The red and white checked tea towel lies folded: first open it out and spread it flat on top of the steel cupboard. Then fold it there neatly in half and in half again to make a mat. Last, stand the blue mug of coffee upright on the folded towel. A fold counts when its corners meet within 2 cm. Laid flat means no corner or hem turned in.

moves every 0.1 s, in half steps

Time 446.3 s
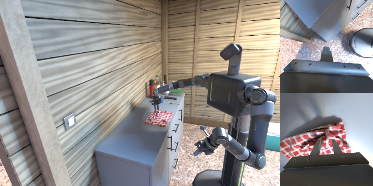C519 R537694648505600494567502574038e605621651 L573667440459584536589529534000e651668428

R503526500
R503518500
R503506500
hold
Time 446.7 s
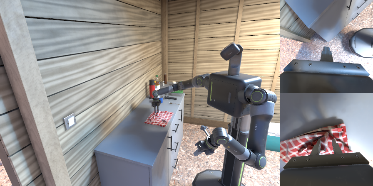C519 R536700648505600493567502574038e605625649 L573667440459583536589529534000e652668427

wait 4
R501496499
hold
hold
hold
R506502497500500500462
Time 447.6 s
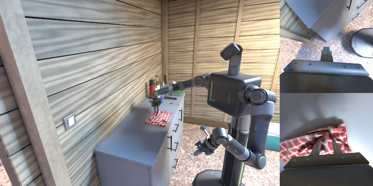C519 R536699648505600494567501574038e605625649 L573667440459583536589529534000e652668428

R507506496
hold
hold
hold
